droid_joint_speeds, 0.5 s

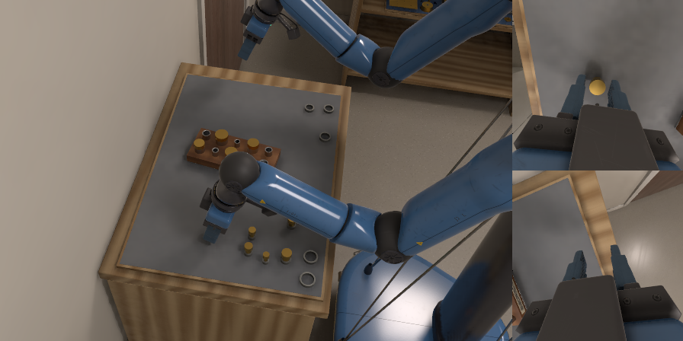R joints 16 25 97 3 -102 -6, 611 -358 114, 34 -5 -94, -16 -99 0, 40. L joints -5 19 94 1 -99 -3, 591 164 44, 24 -3 -97, -15 -99 0, 37. Torso joints 697. Base. Camera 435 811 1070, 7 -62 -78, -99 -16 4

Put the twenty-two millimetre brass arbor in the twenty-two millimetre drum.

[0.00, 0.00, 0.00, 0.00, 0.00, 0.00, 0.58, 0.00, 0.00, 0.00, 0.00, 0.00, 0.00, 0.83, 0.000, 0.000, 0.000, 0.000]
